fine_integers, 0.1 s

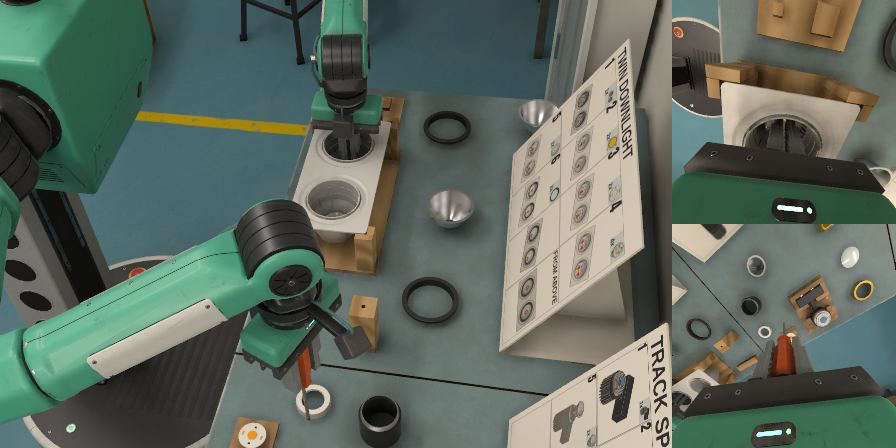R 551 -471 1063, 0 0 -100, -39 -92 0, 25. L 490 98 849, 0 0 -100, 100 0 0, 5. Base. Camera 738 -957 1868, -18 65 -74, 98 19 -6
55090,-47065,106289,-30734,6291,20,2473,49030,9810,84869,-22237,-22189,-87,475,0,0,0

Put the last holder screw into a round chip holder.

55088,-47059,106307,-30733,6290,21,0,48994,9845,84705,-22238,-22189,-90,566,-2,10,-2
